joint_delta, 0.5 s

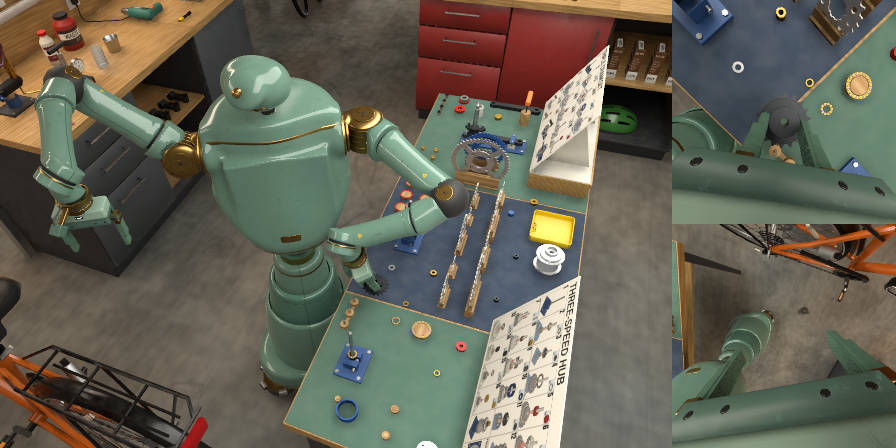R joints 18 138 -9 116 164 -94 39, 306 -420 1271, 0 0 -100, 0 -100 0, 110. L joints 90 35 -120 129 106 -108 48, 289 217 944, -3 37 -93, 100 8 0, 39. Torso joints 409. Base. Camera 1167 89 2143, -68 3 -73, 13 99 -8

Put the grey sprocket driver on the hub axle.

L581443587414587449242492 B500500500
